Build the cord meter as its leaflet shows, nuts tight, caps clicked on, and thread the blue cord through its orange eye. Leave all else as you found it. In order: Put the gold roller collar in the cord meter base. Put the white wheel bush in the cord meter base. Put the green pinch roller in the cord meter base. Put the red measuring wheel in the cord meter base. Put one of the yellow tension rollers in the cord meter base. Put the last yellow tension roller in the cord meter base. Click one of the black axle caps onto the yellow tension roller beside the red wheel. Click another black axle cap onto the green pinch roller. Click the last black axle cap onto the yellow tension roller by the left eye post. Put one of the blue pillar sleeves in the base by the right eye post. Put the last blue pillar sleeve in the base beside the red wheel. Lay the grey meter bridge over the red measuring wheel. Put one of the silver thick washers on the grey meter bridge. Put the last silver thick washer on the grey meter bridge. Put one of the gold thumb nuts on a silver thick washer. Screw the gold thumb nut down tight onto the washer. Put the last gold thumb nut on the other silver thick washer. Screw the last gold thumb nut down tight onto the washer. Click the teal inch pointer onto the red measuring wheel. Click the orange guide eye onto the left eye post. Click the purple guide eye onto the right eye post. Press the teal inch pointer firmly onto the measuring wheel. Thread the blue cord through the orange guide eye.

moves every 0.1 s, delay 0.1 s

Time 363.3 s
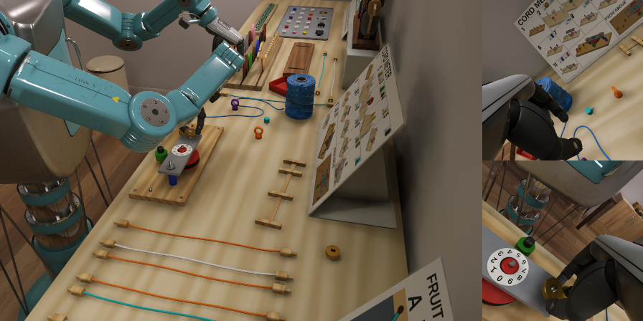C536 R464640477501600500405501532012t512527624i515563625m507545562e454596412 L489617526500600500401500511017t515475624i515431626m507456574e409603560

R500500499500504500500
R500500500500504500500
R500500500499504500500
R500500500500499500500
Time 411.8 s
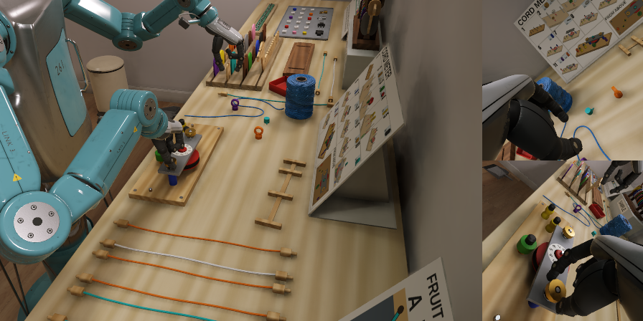C536 R456639441500600500541500591003t499533624i530558625m506544569e424605353 L489617526500600500401500511017t515475624i515431626m507456574e410603560

Ri494492497
Rt512507499
Rt511508498i493492496
Rt512509497
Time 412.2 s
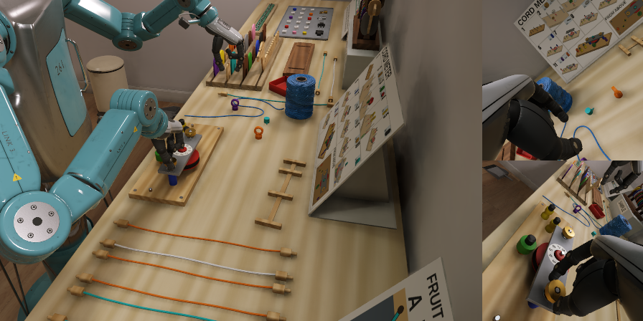C536 R457639441500600500541500591007t503530625i527561626m506544569e424605353 L489617526500600500401500511017t515475624i515431626m507456574e410603560

Rt511510497i493490496
Rt511511497
Ri495489497
Rt508513497
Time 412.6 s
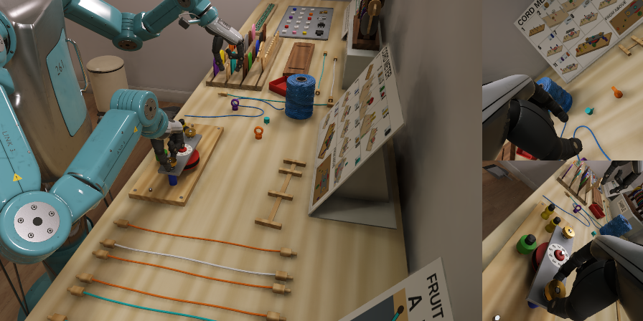C536 R457639441500600500541500591012t511527625i519564625m506544569e424605353 L489617526500600500401500511017t515475624i515431626m507456574e410603560

Rt502498499i498502499
Rt500495499i500504499
Rt498496499i502504499
Rt493499500i507501500
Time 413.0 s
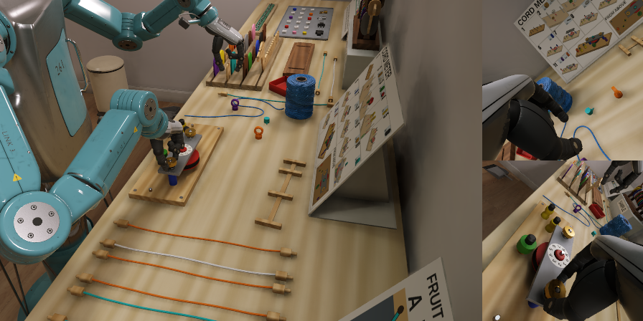C536 R457639441500600500541500591016t515525624i515567625m506544569e424605353 L489617526500600500401500511017t515475624i515431626m507456574e410603560

Rt487503500i512497500
Rt485507500i514493500
Rt490508500i510492500
Rt498509500i502492500
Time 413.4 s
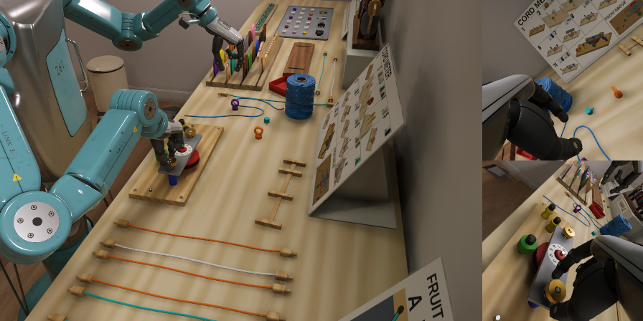C536 R456639441500600500541500591014t502526624i528565625m506544569e424605353 L489617526500600500401500511017t515475624i515431626m507456574e410603560

Rt506511499i495490498
Rt510512499i493488497
Rt510507500i494492498
Ri495492497
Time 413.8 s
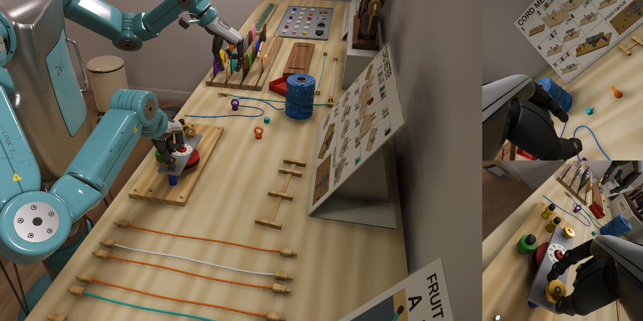C536 R456639441500600500541500591002t500534624i529558625m506544569e424605353 L489617526500600500401500511017t515475624i515431626m507456574e410603560

Rt510506499i494492497
Rt511507498i494492496
Rt512508497i493492496
Rt512509497i493492496
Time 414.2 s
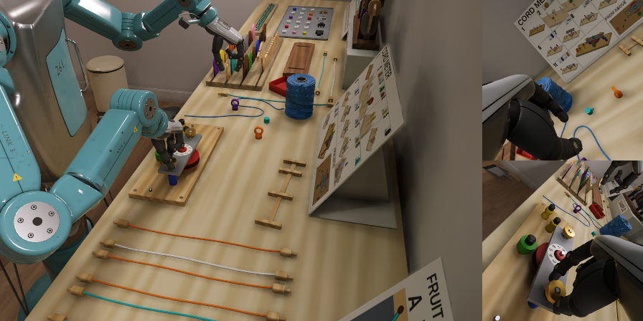C536 R456639441500600500541500591007t503531625i526560626m506544569e424605353 L489617526500600500401500511017t515475624i515431626m507456574e409603560

Rt512510497i494491496
Ri495490496
Rt509512497
Rt503499500i498501500
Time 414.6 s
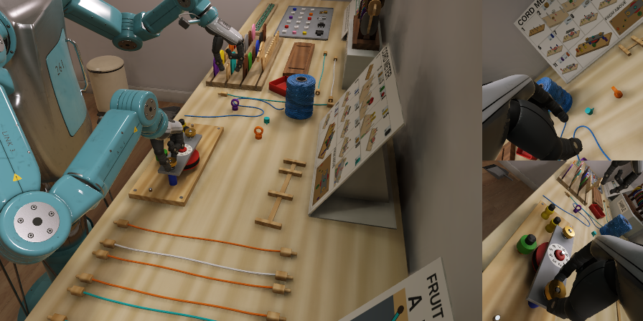C536 R457639441500600500541500591012t512527624i517564625m506544569e424605353 L489617526500600500401500511017t515475624i515431626m507456574e410603560

Rt501496499i499504500
Ri500504500
R500500500t496498500i505502500
Rt490501500i511499500
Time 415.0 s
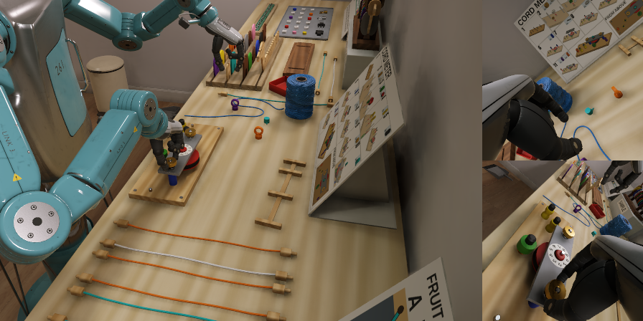C536 R456639441500600500541500591017t514524624i515568625m506544569e424605353 L489617526500600500401500511017t515475624i515431626m507456574e410603560

Rt485506500i514495500
Rt487508500i512493500
Rt494509500i505492499
Rt503510500i497490498
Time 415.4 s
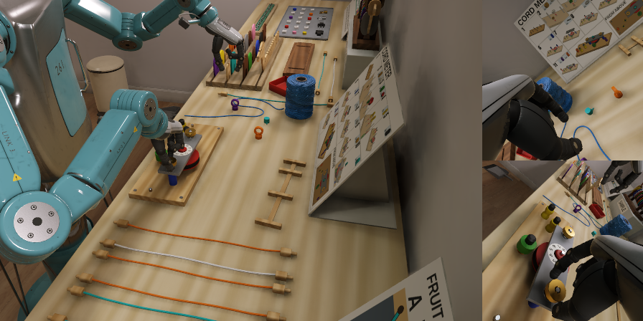C536 R457639441500600500541500591012t500528624i530564625m506544569e424605353 L489617526500600500401500511017t515475624i515431626m507456574e410603560

Rt509512499i493488497
Rt511507500
Ri495492498
Rt510506499i494492497
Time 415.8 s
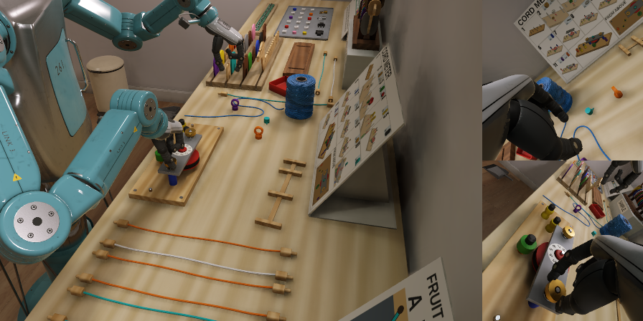C536 R457639441500600500541500591003t501533624i529559625m506544569e424605353 L489617526500600500401500511017t515475624i515431626m507456574e410603560

Rt511507499
Rt512507498i494492496
Rt512508497i493492496
Rt512509497i493491496
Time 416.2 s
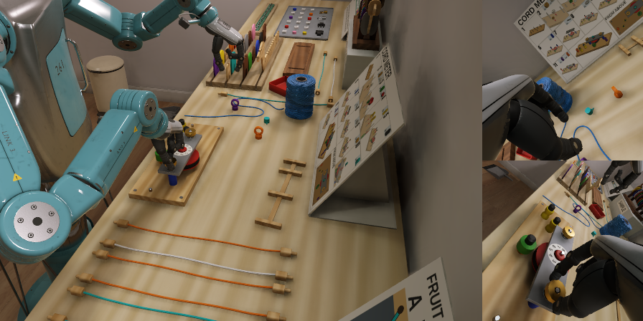C536 R457639441500600500541500591008t504530625i525561626m506544569e424605353 L489617526500600500401500511017t515475624i515431626m507456574e409603560

Rt511511497i494490497
Rt510512497
Rt505500500i497500500
Rt503498500i499502500
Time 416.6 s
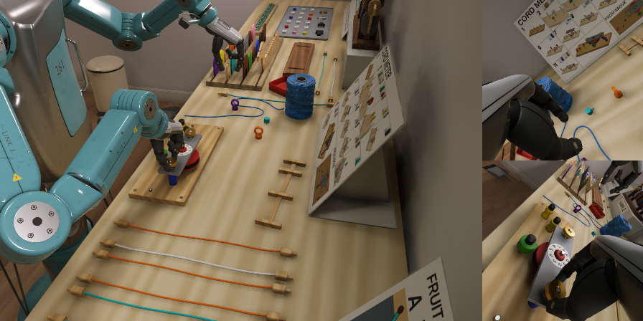C536 R457639441500600500541500591013t512526625i516565626m506544569e424605353 L489617526500600500401500511017t515475624i515431626m507456574e410603560

Rt501496499i499504499
Rt498497499i502503499
Rt492500500i508500500
Rt486504500i513496500
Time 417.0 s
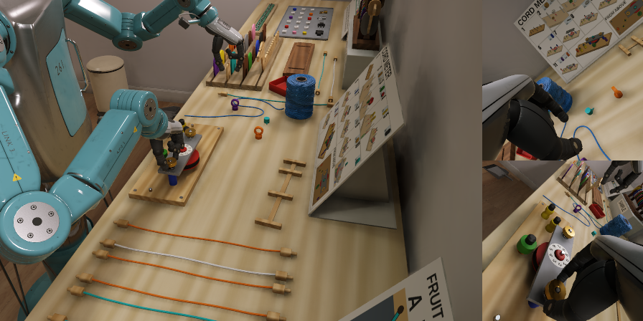C536 R456639441500600500541500591018t514523624i515568625m506544569e424605353 L489617526500600500401500511017t515475624i515431626m507456574e410603560

Rt486508500i514493500
Rt491509500i508492500
Rt500510500i500491499
Rt507511499i494489497
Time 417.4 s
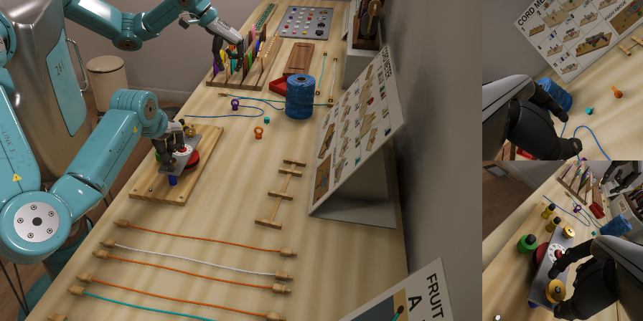C536 R456639441500600500541500591009t498529624i531562625m506544569e424605353 L489617526500600500401500511017t515475624i515431626m507456574e410603560

Rt510511499i493488497
Rt510507499i494491497
Rt511507499
Rt511507499i494492497
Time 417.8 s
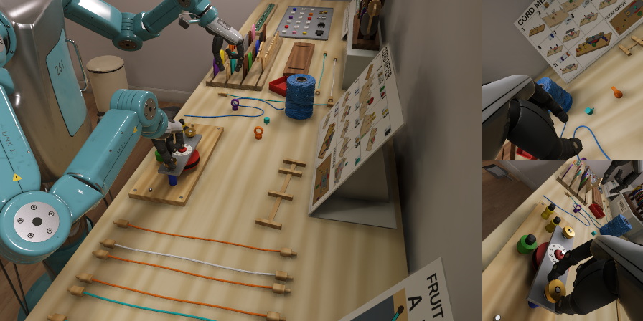C536 R456639441500600500541500591004t500533624i529559626m506544569e424605353 L489617526500600500401500511017t515475624i515431626m507456574e410603560

Rt512507498i494492496
Rt512508498i493492496
Rt513509497i494491496
Rt512511497i494490496
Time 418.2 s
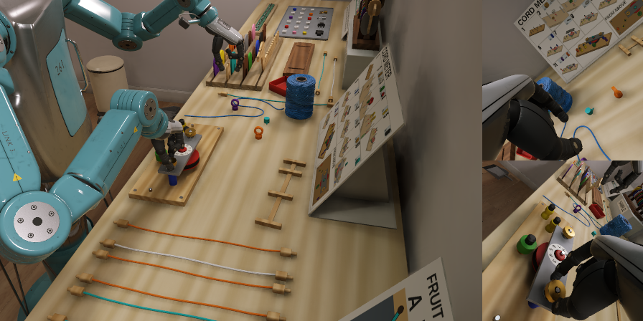C536 R457639441500600500541500591010t505529624i524562626m506544569e424605353 L489617526500600500401500511017t515475624i515431626m507456574e410603560

Rt511512497
Ri497488497
Rt504499500i498501500
Rt502497500i499504500
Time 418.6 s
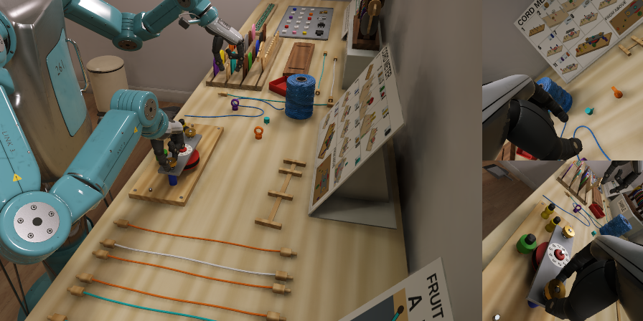C536 R457639441500600500541500591014t513526625i516565625m506544569e424605353 L489617526500600500401500511017t515475624i515431626m507456574e410603560

Rt500497499i501503499
Rt495499499i506501499
Rt488502500i511498500
Rt485506500i514494500
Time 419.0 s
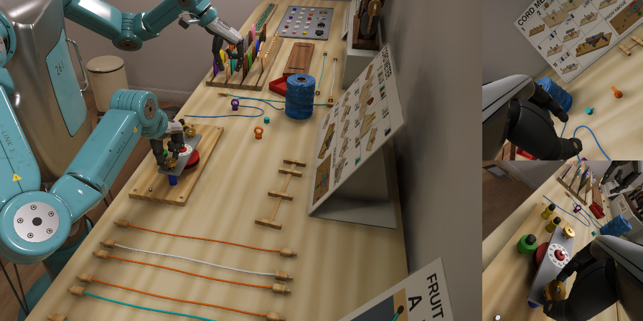C536 R456639441500600500541500591018t513523624i517568625m506544569e424605353 L489617526500600500401500511017t515475624i515431626m507456574e409603560

Rt489508500i511492500
Rt497509500i504492500
Rt505511499i497490498
Rt509512499i493488497
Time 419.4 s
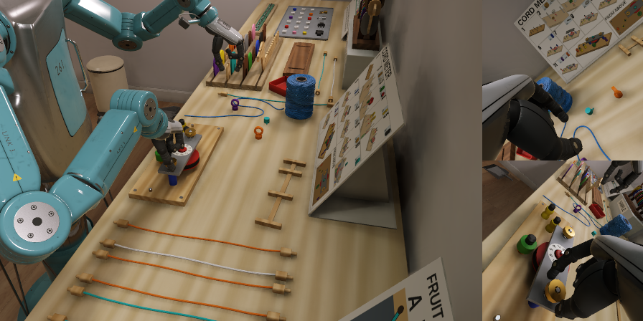C536 R456639441500600500541500591009t498529624i531562625m506544569e424605353 L489617526500600500401500511017t515475624i515431626m507456574e410603560

Rt510508500i493491497
Rt510507500
Rt511507499i494491497
Rt511508498i494491496
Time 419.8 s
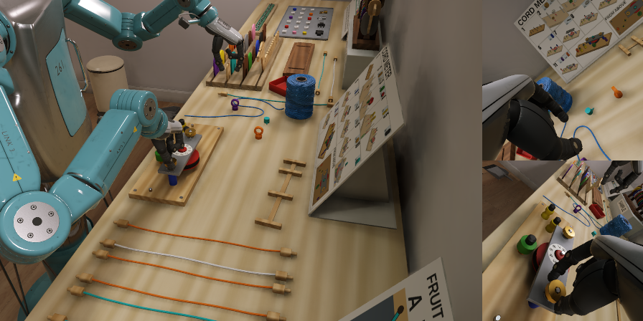C536 R456639441500600500541500591005t501532625i529559626m506544569e424605353 L489617526500600500401500511017t515475624i515431626m507456574e409603560

Rt512508498i493491496
Rt512509497i493491496
Rt513510497i494490496
Rt511512497i495489496
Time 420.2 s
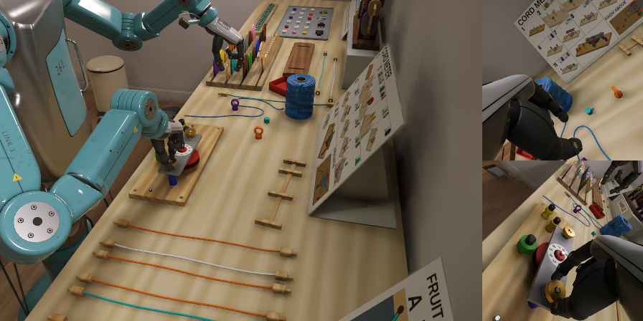C536 R457639441500600500541500591010t505529625i524563626m506544569e424605353 L489617526500600500401500511017t515475624i515431626m507456574e410603560

Rt509513497
Rt503500499i497500499
Rt501497499i499503499
Rt500496500i499504500
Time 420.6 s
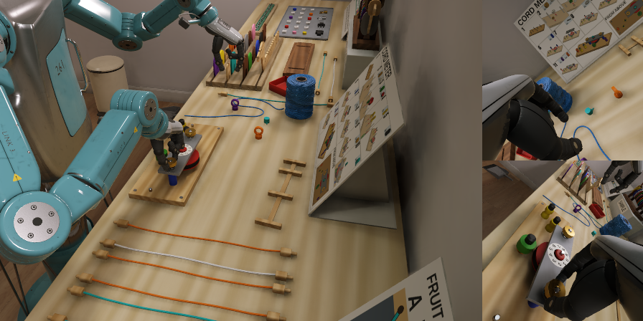C536 R457639441500600500541500591013t515527625i516565626m506544569e424605353 L489617526500600500401500511017t515475624i515431626m507456574e410603560

Rt496497500i503502500
R500500500t490500500i509499500
Rt486505500i514495500
Rt486508500i513493500
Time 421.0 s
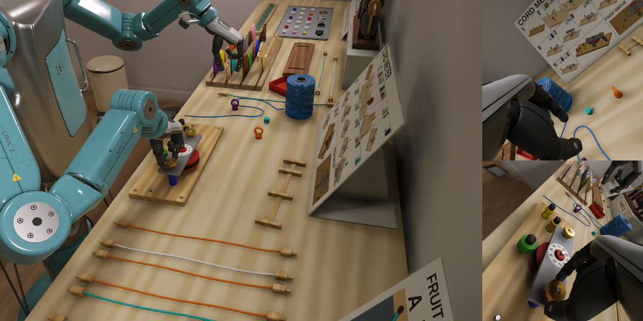C536 R456639441500600500541500591019t510523624i519568625m506544569e424605353 L489617526500600500401500511017t515475624i515431626m507456574e410603560

Rt493509500i507492500
Rt502510499i499490498
Rt509512499i494488497
Rt509511499i493489497
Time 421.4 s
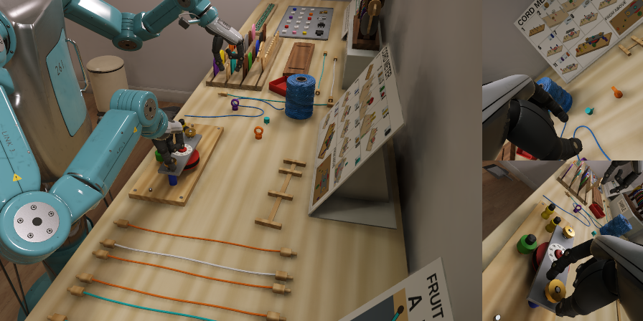C536 R456639441500600500541500591004t499532624i531559625m506544569e424605353 L489617526500600500401500511017t515475624i515431626m507456574e410603560

Rt510506500i494492498
Rt511506499i494492497
Rt511507499i494492497
Rt511508498i493492496
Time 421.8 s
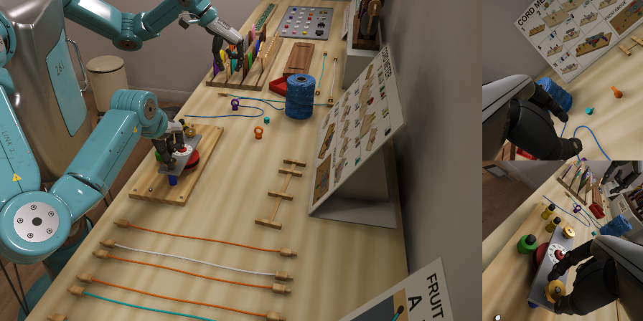C536 R456639441500600500541500591005t502532625i528559626m506544569e424605353 L489617526500600500401500511017t515475624i515431626m507456574e410603560

Rt511508498i493492496
Rt512509497i494491496
Rt511511497i495490496
Rt510512496i496489496
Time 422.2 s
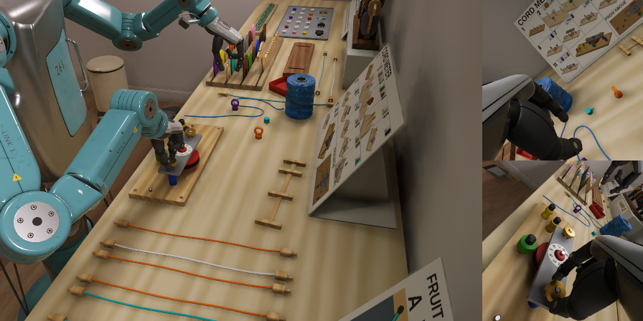C536 R457639441500600500541500591010t507529625i522563626m506544569e424605353 L489617526500600500401500511017t515475624i515431626m507456574e410603560

hold
Rt502498500i498502500
Rt500495500i499505500
Rt498496500i501504500
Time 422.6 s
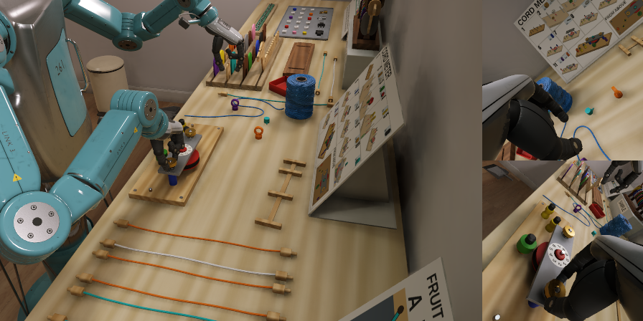C536 R457639441500600500541500591013t515527624i516564625m506544569e424605353 L489617526500600500401500511017t515475624i515431626m507456574e410603560

Rt493499500i507501500
Rt487503500i512497500
Rt485507500i514493500
Rt490508499i509492499
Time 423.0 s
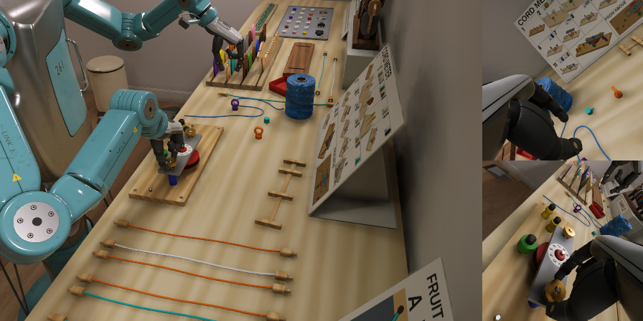C536 R456639441500600500541500591017t507524625i523568626m506544569e424605353 L489617526500600500401500511017t515475624i515431626m507456574e410603560

Rt499509500i502491499
Rt507511499i496490498
Rt509512499i493489497
Rt510507500i494492498
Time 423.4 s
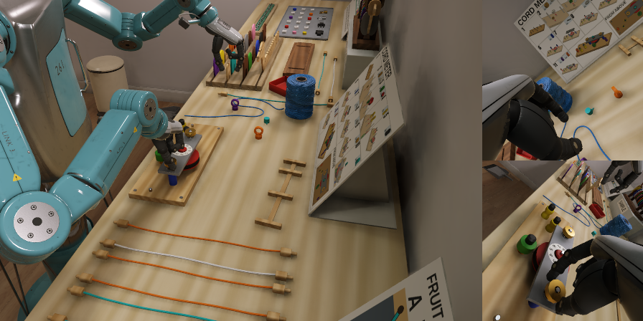C536 R456639441500600500541500591004t499532624i531559625m506544569e424605353 L489617526500600500401500511017t515475624i515431626m507456574e410603560

Rt510506499i495492497
Rt511506499i495492497
Rt511507498i494492496
Rt511508498i493492496
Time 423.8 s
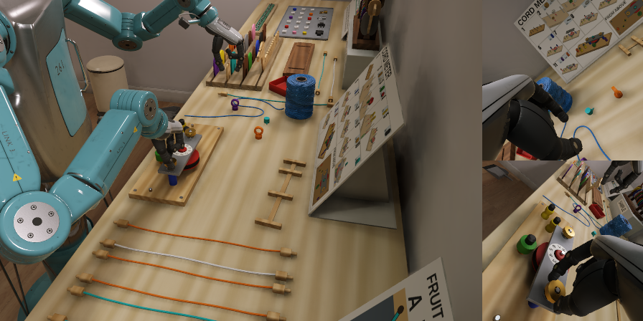C536 R457639441500600500541500591005t503532624i528559626m506544569e424605353 L489617526500600500401500511017t515475624i515431626m507456574e410603560

Rt512509497i493492496
Rt512510497i494491496
Rt511511497i495489497
Ri497489497
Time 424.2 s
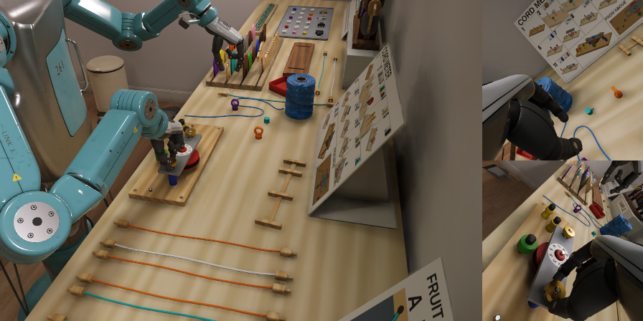C536 R457639441500600500541500591011t509528624i520564625m506544569e424605353 L489617526500600500401500511017t515475624i515431626m507456574e410603560

Rt503499500i497501500
Rt501496499i499504499
hold
Rt496498500i505502500
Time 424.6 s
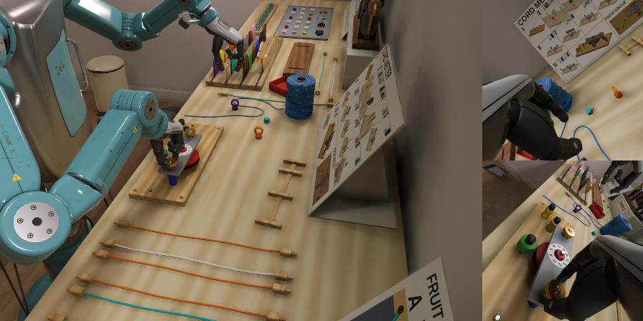C536 R457639441500600500541500591016t514525625i515566625m506544569e424605353 L489617526500600500401500511017t515475624i515431626m507456574e410603560

Rt489501500i510499500
Rt485506500i514495500
Rt487508500i512493500
Rt495509500i506492500
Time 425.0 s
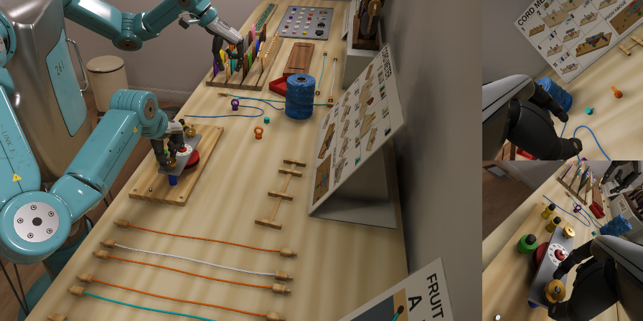C536 R456639441500600500541500591016t504525624i525566625m506544569e424605353 L489617526500600500401500511017t515475624i515431626m507456574e410603560

Rt504510500i498490499
Rt509512499i493488497
Rt511508499
Rt510507499
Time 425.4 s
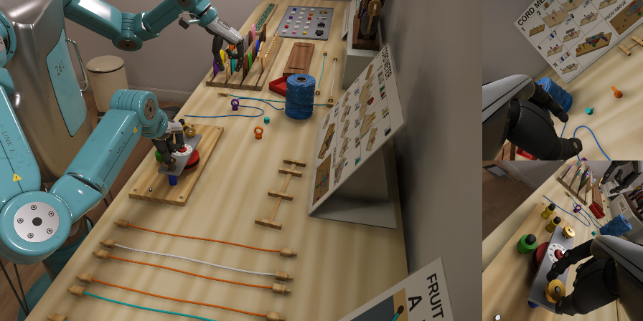C536 R457639441500600500541500591003t500533624i530558625m506544569e424605353 L489617526500600500401500511017t515475624i515431626m507456574e410603560

Rt510507499i494492497
Rt511507499
Rt512507498i493492496
Rt512508498i493491496
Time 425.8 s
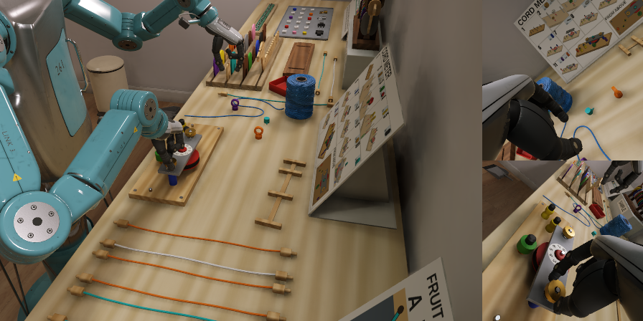C536 R456639441500600500541500591006t502531624i527560626m506544569e424605353 L489617526500600500401500511017t515475624i515431626m507456574e410603560

Rt512510497i493491496
Rt512511497i495490496
Ri496489496
Rt505500500i497500500
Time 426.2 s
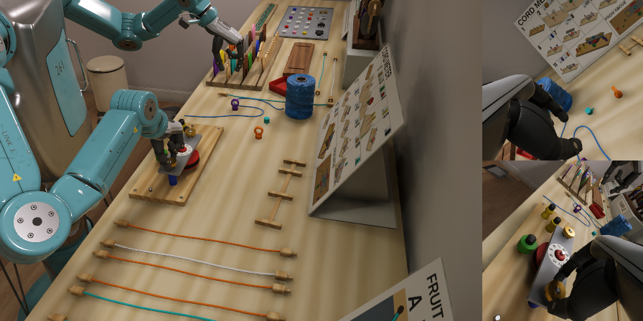C536 R456639441500600500541500591013t510527625i518564626m506544569e424605353 L489617526500600500401500511017t515475624i515431626m507456574e410603560

Rt502498500i498502500
Rt502497500i500504500
Rt499498499i503503499
R500501500t492500499i508500499
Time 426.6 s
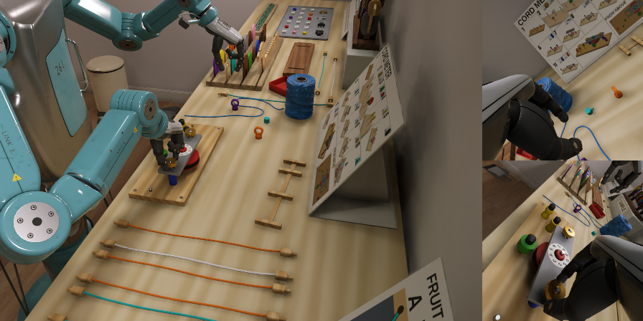C536 R457639441500600500541500591017t514524625i515567626m506544569e424605353 L489617526500600500401500511017t515475624i515431626m507456574e410603560

Rt486504500i513496500
Rt485507500i513493500
Rt491508500i508492500
Rt500510500i500491499
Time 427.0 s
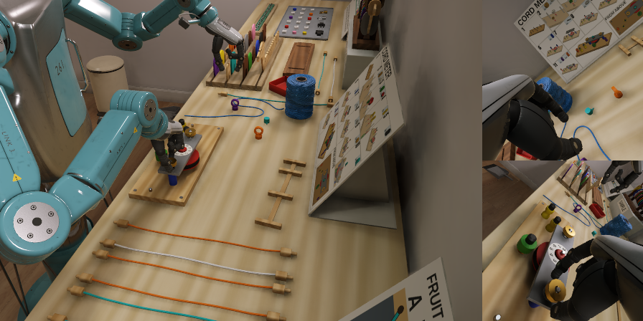C536 R457639441500600500541500591014t501526625i529565625m506544569e423605353 L489617526500600500401500511017t515475624i515431626m507456574e410603560

Rt508512499i495489498
Rt510512499i493488497
Rt510507499i494491497
Rt510507499
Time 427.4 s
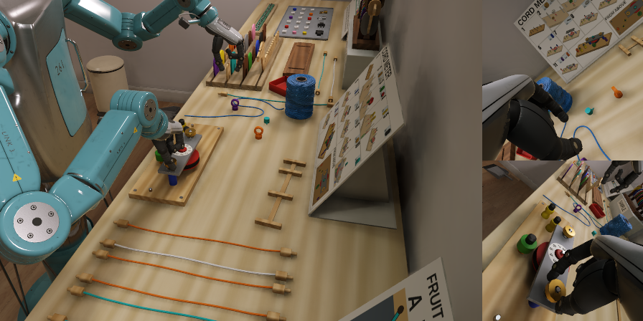C536 R457639441500600500541500591004t500533624i530559625m506544569e423605353 L489617526500600500401500511017t515475624i515431626m507456574e410603560

Rt511507499i494492497
Rt512508498i493492496
Rt513508498i493492496
Rt513509497i493491496
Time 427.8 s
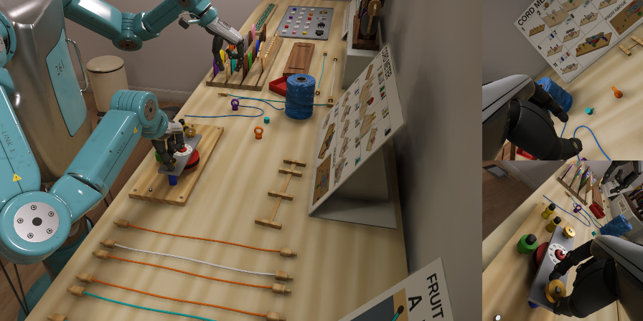C536 R456639441500600500541500591008t503530624i526561626m506544569e423605353 L489617526500600500401500511017t515475624i515431626m507456574e410603560

Rt512511497i494489496
Rt511512497
Ri498488497
Rt503499500i498501500
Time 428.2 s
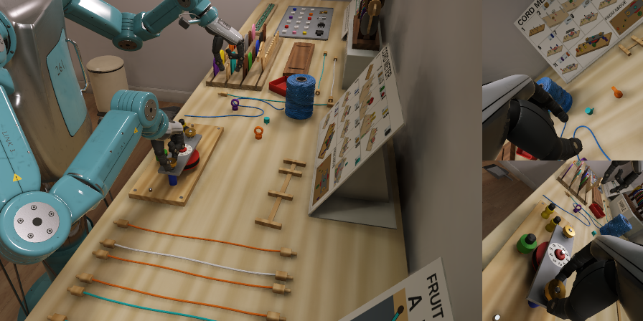C536 R457639441500600500541500591013t510527625i518565625m506544569e423605353 L489617526500600500401500511017t515475624i515431626m507456574e410603560

Rt502496499i499504499
Rt500496499i501503499
Rt495498500i506501500
Rt488502500i511497500
